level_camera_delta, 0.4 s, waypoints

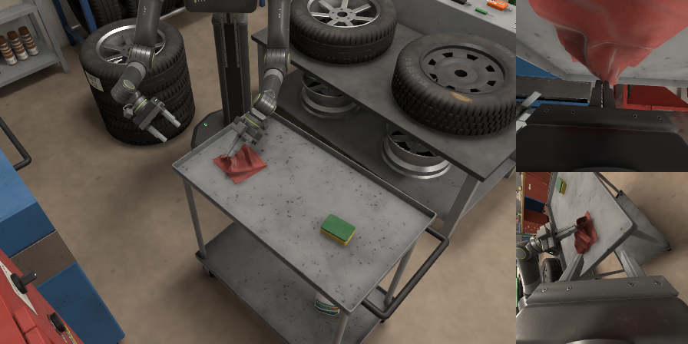R -345 1100 1154, 71 62 -34, -70 68 -22, 70. L -128 1144 1084, -59 62 -52, 66 0 -75, 2. Camera 2001, -2 76 66, 100 3 0

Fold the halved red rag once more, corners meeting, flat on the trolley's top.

R500500500 L502495504507499510499
